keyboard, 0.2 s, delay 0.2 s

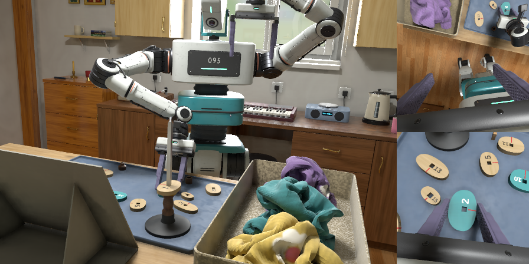R -79 492 1139, -13 82 -56, -97 0 23, 58. L 188 59 1330, 0 100 0, -100 0 -2, 128. Base. Camera 514, 1 25 97, 100 -4 0

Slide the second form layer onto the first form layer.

R> r14 s1 x8
